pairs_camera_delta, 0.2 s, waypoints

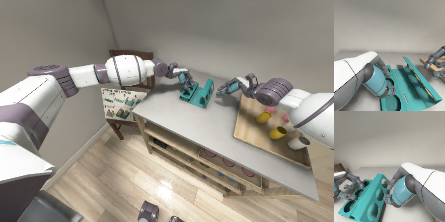R 313 -118 652, -59 21 78, 48 -69 54, 8, tips 21 36 153, 24 75 155, 8 54 93. L 155 -163 740, 59 71 38, -48 69 -54, 22, tips 22 -29 153, 22 -88 155, 9 -54 93. Base. Head 22 52. Camera 1376, 0 -62 -79

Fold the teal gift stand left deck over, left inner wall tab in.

R: position x=+0 y=+0 z=+1 rotation rx=-0.3 ry=+0.5 rz=-0.3 grip=-8 thumb thumb_x=+0 thumb_y=+6 thumb_z=+0 index index_x=+1 index_y=-8 index_z=+0 middle middle_x=+1 middle_y=+0 middle_z=-1 | L: position x=+1 y=+7 z=+6 rotation rx=+0.4 ry=-0.1 rz=+0.0 grip=+5 thumb thumb_x=-7 thumb_y=+6 thumb_z=+0 index index_x=+0 index_y=+1 index_z=+0 middle middle_x=+0 middle_y=-1 middle_z=+0 | base forward=+0 left=+0 turn_left=+0.0 | head pan=-0.1 tilt=-0.1
